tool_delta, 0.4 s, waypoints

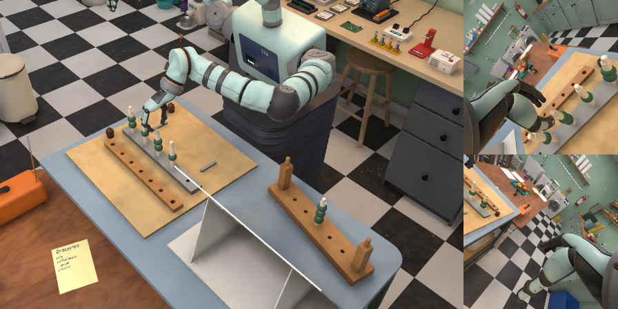R -334 701 1465, 0 100 0, -75 0 -66, 81, tips 13 -10 103, 18 89 104, 3 90 105. L -188 843 1011, 0 100 0, 77 0 64, 30, tips 12 -18 104, 18 -60 105, 3 -61 106. Base. Camera 993, 2 69 73, 100 -4 0

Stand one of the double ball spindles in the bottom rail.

R500500500500500500500 L500503535500500500492t500496500i499502500m500503500 B500500500
